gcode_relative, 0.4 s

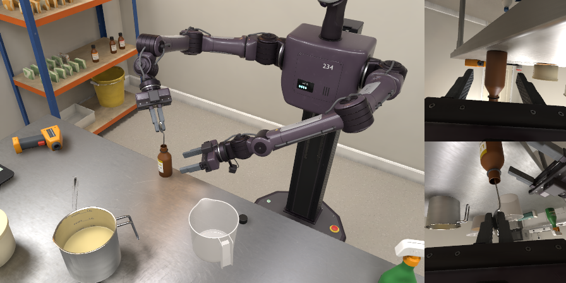R 606 -349 1098, 46 58 -68, -76 64 3, 8. L 567 -282 955, 44 -82 -38, 88 47 0, 72. Camera 1388 319 1804, -69 -41 -60, -52 85 1

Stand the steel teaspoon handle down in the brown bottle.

T1 G91 G1 X0.8 Y-0.2 Z-48.2 A0.0 B0.0 C0.0 S0.3
